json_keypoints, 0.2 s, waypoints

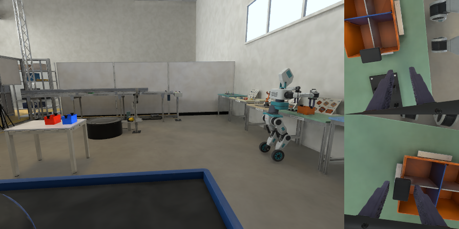R 505 -129 145, 0 0 -100, -3 100 0, 56. L 427 121 183, 0 0 -100, -100 -3 0, 36. Base. Camera -1950 -2941 596, 5 98 -19, 100 -5 -1
{"right": {"points": [505.1, -129.4, 265.1, 506.7, -167.2, 145.1, 504.1, -91.6, 145.1]}, "left": {"points": [427.3, 120.5, 302.7, 399.6, 119.8, 182.6, 455.3, 121.5, 182.7]}, "base": [0.0, 0.0, 0.000]}

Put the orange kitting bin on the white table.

{"right": {"points": [505.1, -129.3, 275.1, 506.7, -167.2, 155.1, 504.1, -91.5, 155.1]}, "base": [0.1, 0.0, 0.000]}
